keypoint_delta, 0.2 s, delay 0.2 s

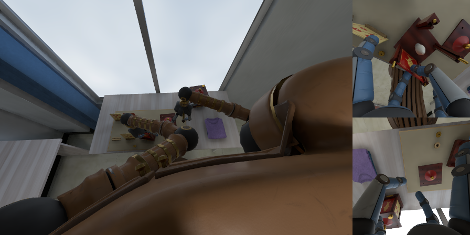R 51 837 420, 0 100 0, -67 0 74, 42, tips 0 -31 179, 142 0 161, 0 31 179, -146 0 158. L -276 940 310, 9 100 1, 16 -3 99, 0, tips 0 10 178, 116 0 177, 0 -9 179, -116 0 177. Camera 1846, 0 90 44, 100 0 0

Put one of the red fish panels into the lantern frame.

R500500500497500504503500497t500500500i504500496m500499500 L500500500503500521496502479t500511500i516500491m500488500r484500491
